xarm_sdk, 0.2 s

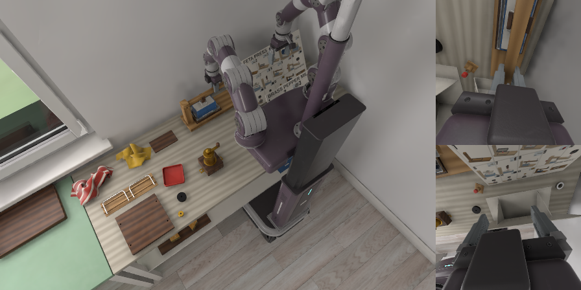R 352 -219 350, 0 0 -100, 0 -100 0, 94. L 519 75 175, 0 0 -100, 100 0 0, 19. Base. Camera -404 583 1345, 45 -23 -86, -56 -82 -7
right.set_servo_cartesian([351.6, -219.2, 349.9, -180.0, 0.1, 0.0])
right.set_gripper_position(850)
left.set_servo_cartesian([518.7, 75.0, 174.6, -179.9, 0.2, 89.8])
left.set_gripper_position(175)
base.move(0.0, 0.0, 0.0)

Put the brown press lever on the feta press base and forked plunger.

right.set_servo_cartesian([351.5, -219.5, 349.9, -180.0, 0.1, 0.0])
left.set_servo_cartesian([518.9, 79.2, 175.0, -179.9, 0.0, 89.8])
left.set_gripper_position(72)
